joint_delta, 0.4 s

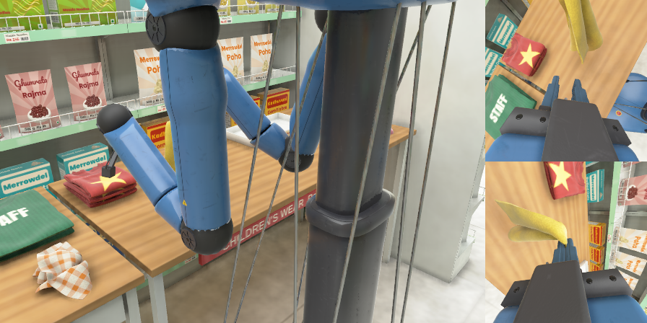R joints -30 8 132 -20 -101 -71, 507 -53 1099, 67 1 -74, 74 1 67, 4. L joints 4 -10 136 30 -93 -70, 440 130 1029, 49 -47 -73, -87 -33 -37, 28. Torso joints 737. Base. Camera -467 606 1454, 67 -63 -40, -69 -72 -1

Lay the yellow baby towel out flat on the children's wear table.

R500499500499502500497 L573479426654524491509 B500500500
